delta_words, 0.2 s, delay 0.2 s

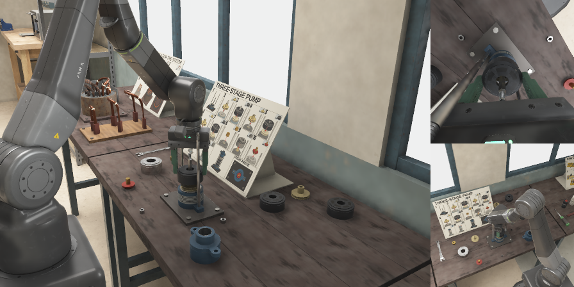R -70 488 1029, 0 100 0, -99 0 11, 72. Base. Camera 606, 0 37 93, 100 0 0

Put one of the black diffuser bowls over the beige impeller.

R down 18 tipaway 0 close 10 B500500500
